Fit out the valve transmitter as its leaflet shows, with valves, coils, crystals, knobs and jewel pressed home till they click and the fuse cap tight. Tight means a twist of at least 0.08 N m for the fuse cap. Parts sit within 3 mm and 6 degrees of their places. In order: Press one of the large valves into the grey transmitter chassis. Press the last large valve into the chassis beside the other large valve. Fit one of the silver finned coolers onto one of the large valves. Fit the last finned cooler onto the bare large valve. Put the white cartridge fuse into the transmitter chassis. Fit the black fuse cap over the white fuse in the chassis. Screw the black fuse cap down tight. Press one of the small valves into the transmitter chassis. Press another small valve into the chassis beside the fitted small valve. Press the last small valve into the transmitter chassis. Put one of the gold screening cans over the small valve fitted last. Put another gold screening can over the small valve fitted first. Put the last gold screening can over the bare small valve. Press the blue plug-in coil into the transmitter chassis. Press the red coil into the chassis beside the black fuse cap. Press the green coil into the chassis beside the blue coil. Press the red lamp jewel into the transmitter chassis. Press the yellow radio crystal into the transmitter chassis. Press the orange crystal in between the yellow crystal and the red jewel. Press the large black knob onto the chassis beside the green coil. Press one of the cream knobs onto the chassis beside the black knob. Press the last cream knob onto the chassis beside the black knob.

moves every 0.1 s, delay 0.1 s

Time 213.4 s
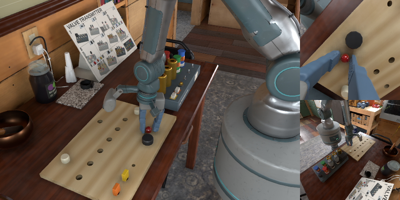C538 R497672429493600499401493490029e527518420

hold
hold
R501501500500500500471
hold
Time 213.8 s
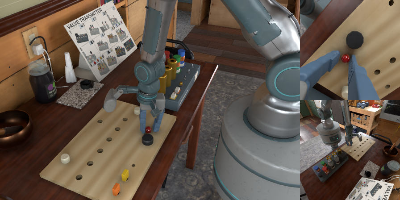C538 R497673429493600499401493490028e527518420

hold
hold
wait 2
R502499500
R502495500
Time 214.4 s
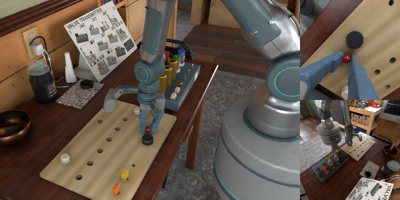C538 R497673429493600499401493490020e527518420

R503491500
R503488500
R503490501
hold
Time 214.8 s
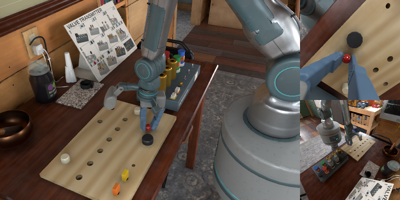C538 R498668429492600499401492490020e530514419

hold
hold
hold
R501486499
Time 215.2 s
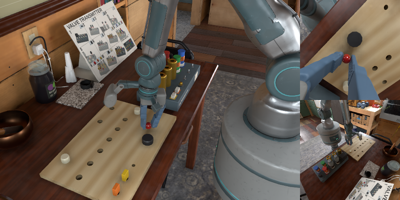C538 R498668429493600499401493490020e531514419

R501470500
R507458510
R514457523
R521464537500500500500
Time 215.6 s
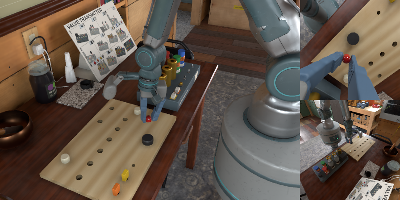C538 R500655431492600499401492490020e544504417

R526473547
R529480555
R530484558
R531488558
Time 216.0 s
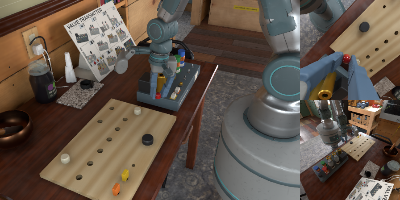C538 R510643451492600499401492490020e557499424

R532490558
R533491557
R534492557
R534499556
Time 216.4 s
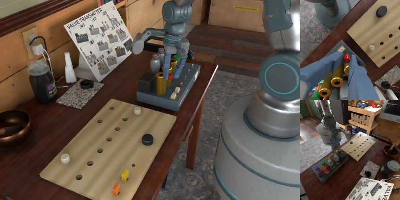C538 R523639474492600499401492490020e566500433

R532510552
R521529538
R510544522
R503548508
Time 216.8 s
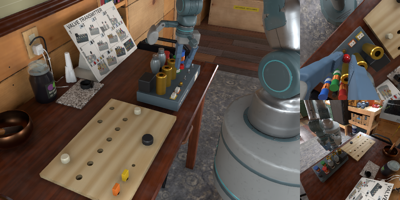C538 R534645493492600498401492490020e566507447

R501540502
R501524499
hold
hold
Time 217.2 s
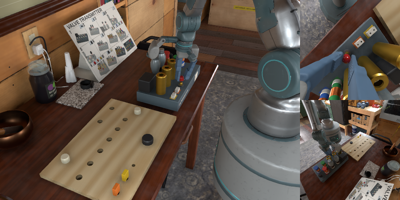C538 R534658495493600499401493490020e562513453

hold
hold
hold
R500501498
hold
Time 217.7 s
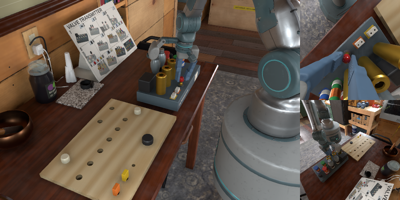C538 R534658494492600499401492490020e562513453

hold
hold
R499502497
R499504496500501499500
R499507496
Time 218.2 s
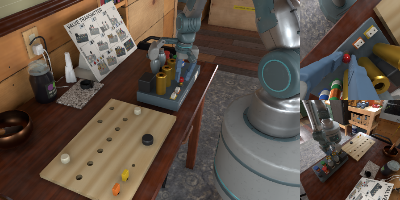C538 R534659494493600499401493490020e562513453

R500509498
R500512499
R501513499
R500509499
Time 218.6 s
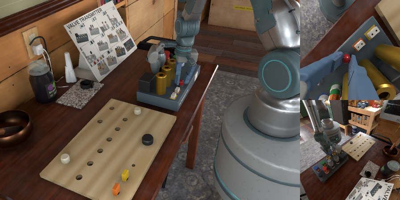C538 R534663493494600499401494491020e560515456

R500505499501500501500
hold
hold
R499504499
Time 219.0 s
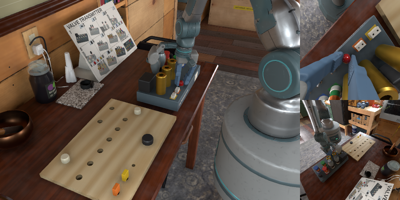C538 R534663493493600500401493491020e560515456

R498502500500500500514
R498502500500500500507
hold
hold
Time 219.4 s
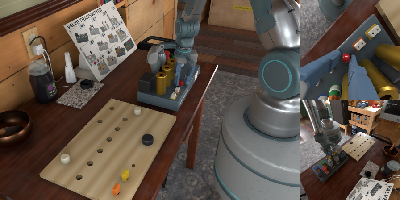C538 R533664494493600499401493491034e560516456

hold
hold
R500498498
R500486498
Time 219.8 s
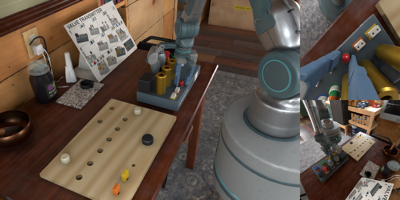C538 R533663494493600500401493491027e560515456

R500471498
R501454497
R499447493501501500500
R490455476502503500500
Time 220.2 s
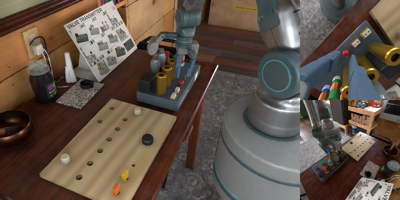C538 R533646493493600501401493491027e566505445

R479472457502505499492
R473491444502507499500
R472504440502508499500
R473512437502508499500
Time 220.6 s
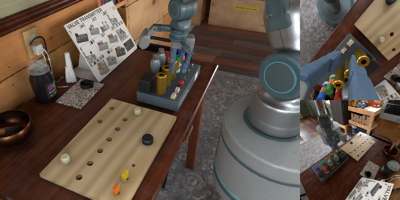C538 R524640473494600505400494500019e564499429

R473514435503508499500
R473514435503508499500
R473513436502507500500
R473512437502507500500
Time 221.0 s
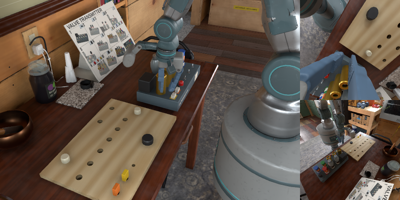C538 R512645447497599511401496511019e554499418

R474512436502508499500
R475512436502508499500
R476512436501508499500
R475513438501508499500
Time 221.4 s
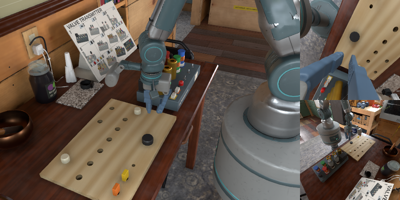C538 R501649422501599515403497522019e544502404

R473515439501508499500
R473516439501508498500
R475515439501508498500
R476515440502508499500
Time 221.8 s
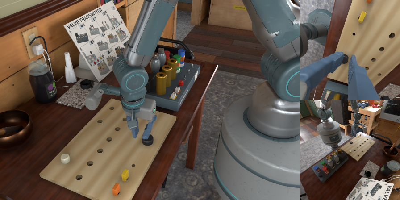C538 R490654397506598518406499533019e533509390

R478517443501507499500
R484521456501505499500
R490523471500503499500
R496517486499502500500
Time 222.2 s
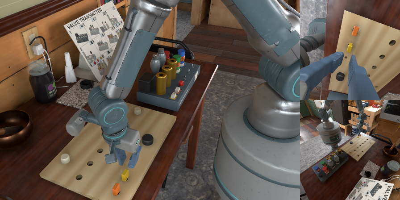C538 R482662379509598520409500541019e524518378

hold
hold
hold
R500501500
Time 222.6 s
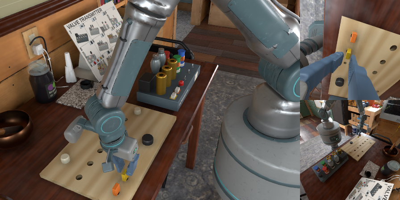C538 R482663377509598519409500541019e523519377

hold
R501505500
R501513501
R501519501
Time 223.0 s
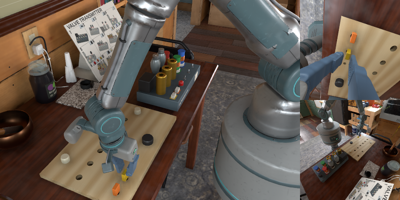C538 R482666377509598519409500541019e522521377

R500519501
R501513499
R502507499
R503503499
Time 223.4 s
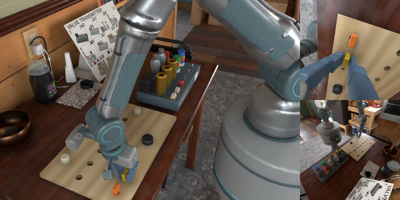C538 R482671377509598519409500542019e518525376

hold
hold
R502500500500500500481
hold
hold
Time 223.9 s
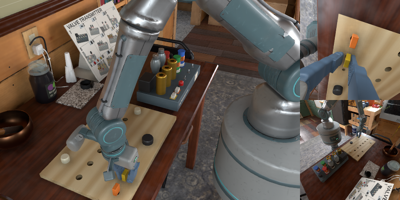C538 R482671377509598519409500541018e519525376

hold
hold
hold
hold
R501497500
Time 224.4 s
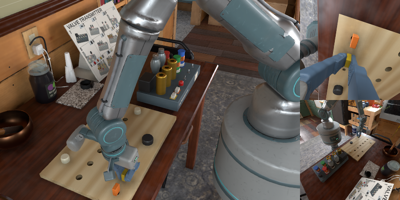C538 R482671377509598519409500541011e519525376

R501492499
R502487499
R502485499
R501489499
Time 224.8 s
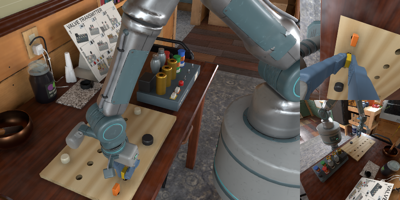C538 R482667377509598519409500541011e521521376

hold
R501500500
hold
hold
hold
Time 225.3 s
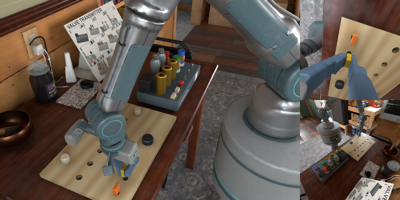C538 R482666377509598519409500541011e522521376

R502500501
R503500501
hold
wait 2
R505495511
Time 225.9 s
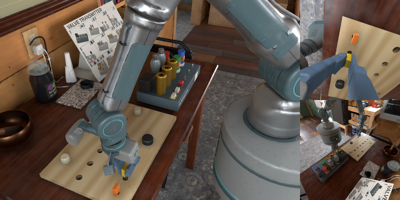C538 R483665377509598519409500541011e522520376

R510490523
R517489539
R523492549
R527493557
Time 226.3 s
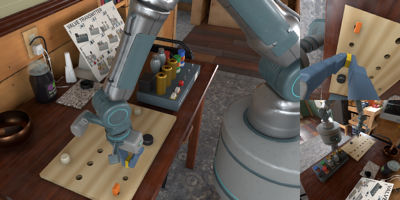C538 R487662388509598518409500541011e526515385

R530492559
R531493560
R530495560
R529494561
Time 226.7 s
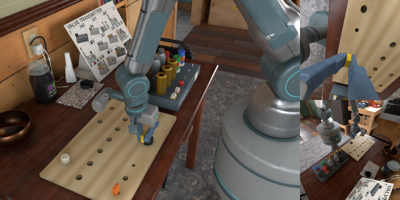C538 R499659412509598518409500541011e532509401

R528492562
R528491562
R527492563
R527492562
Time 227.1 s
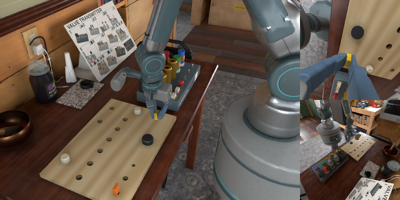C538 R511656437508598518409500541011e541505416

R526493561
R525495558502500500500
R522499553
R518504542
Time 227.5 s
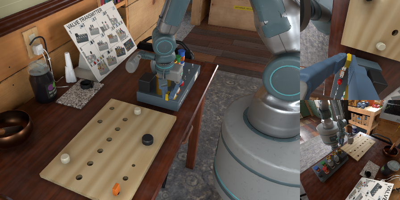C538 R521653461508598518409500541011e549505428

R514508531
R508507517
hold
hold
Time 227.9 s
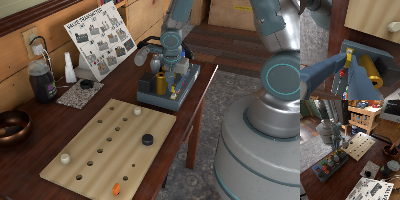C538 R526655473508598519409500541011e550507434

hold
hold
hold
R500502499
hold
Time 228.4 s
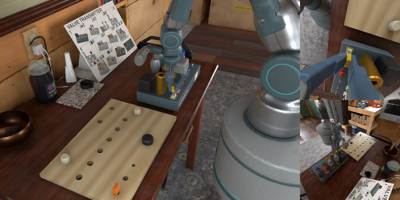C538 R526655472509598519409500541011e550507434

hold
R500501499
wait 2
R502502499
R502503500
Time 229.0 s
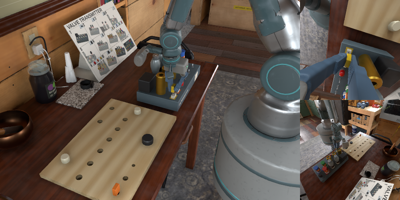C538 R526656472509598519409500541011e550507434

R502505500
R502508500
R501511499
R500511499
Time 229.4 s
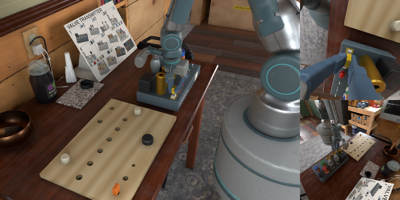C538 R526658472509598519409500542011e548509436

R500508500
hold
R500504500
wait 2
R499503500
R498502501500500500514
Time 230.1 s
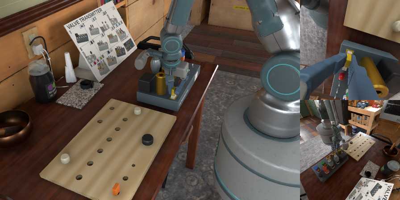C538 R526659472509598519409500542011e547509436

R498501501500500500507
hold
hold
hold
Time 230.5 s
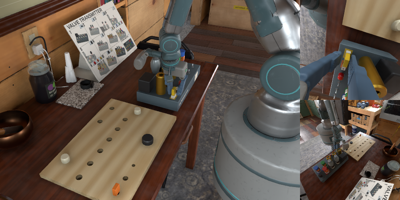C538 R525659473509598519409500541018e547509437

hold
R500499499
R500489499
R499476497
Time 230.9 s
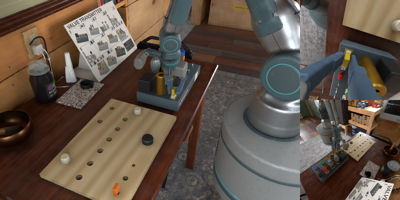C538 R525658473509598519409500541018e548508435

R495467485
R489466470
R482478455
R476492446500500500505
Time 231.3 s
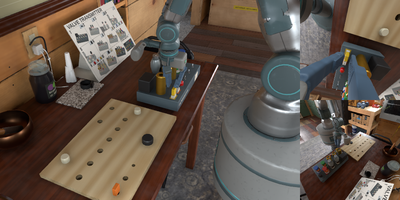C538 R521645462509598520409500541018e554500423

R473504441
R473509440
R474511441499500500497
R475511442
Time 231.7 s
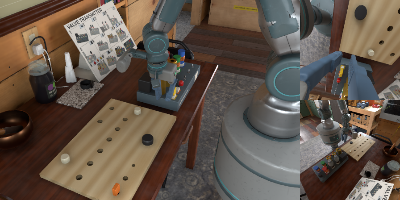C538 R509647439509597520409500542020e547501411

R475512442
R475513442
R476514442
R478514441
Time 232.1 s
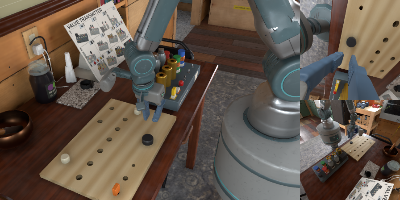C538 R499651415509597520409500541020e538505399

R478513439
R475511437
R474511437
R473511439
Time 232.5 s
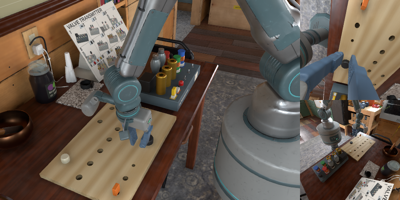C538 R488655390509597520409500541020e530511385

R474512443
R476513448
R482516459
R487517471
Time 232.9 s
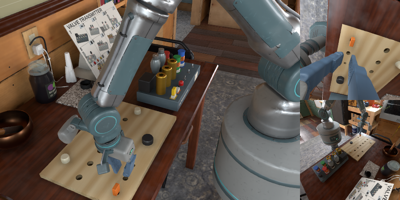C538 R478660369509598520409500541020e524520373

R494512486
R498506495
hold
hold
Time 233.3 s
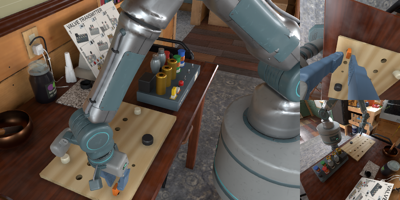C538 R476663365509598520409500541020e522523370

hold
hold
R502500501
R502499501
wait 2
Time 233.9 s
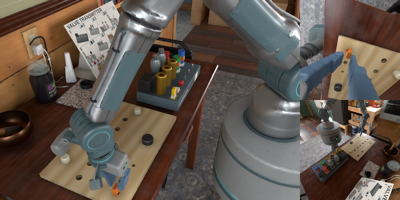C538 R477663365509598519409500541020e522522370

hold
R501509501
R500517501
R499521500
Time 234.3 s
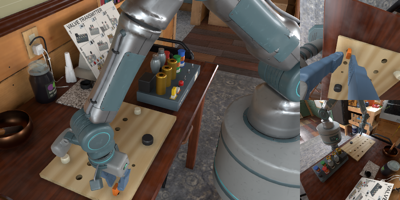C538 R476666365509598519409500542020e520525370

R499519499
R502512499
R504506499
hold
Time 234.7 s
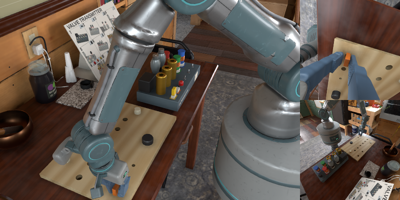C538 R477671365509598519409500541020e518528369

hold
hold
R501500500500500500480
hold
hold
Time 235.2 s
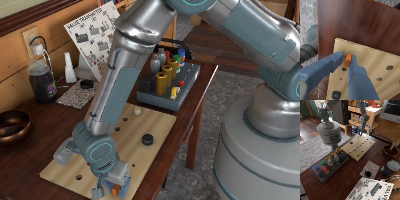C538 R477671365509598519409500541011e518528369

hold
hold
hold
R501498500
R501493501
